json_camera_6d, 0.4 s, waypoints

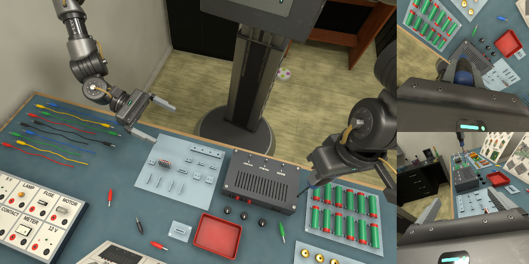R -105 -24 669, 89 46 0, -40 78 -47, 110. L 267 99 493, 2 53 85, -98 16 -8, 29. Base. Camera 719, -2 -53 -85
{"right": {"position": [-0.105, -0.024, 0.669], "rotation": [0.219, -0.420, -0.881, -0.402, 0.784, -0.473], "gripper": 0.110}, "left": {"position": [0.267, 0.099, 0.493], "rotation": [0.177, 0.836, -0.520, -0.984, 0.159, -0.080], "gripper": 0.029}, "base": [0.000, 0.000, 0.000]}

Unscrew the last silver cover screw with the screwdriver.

{"right": {"position": [-0.105, -0.024, 0.668], "rotation": [0.219, -0.420, -0.881, -0.402, 0.784, -0.473], "gripper": 0.110}, "left": {"position": [0.277, 0.074, 0.508], "rotation": [-0.315, 0.810, -0.495, -0.949, -0.261, 0.179], "gripper": 0.000}, "base": [0.000, 0.000, 0.000]}
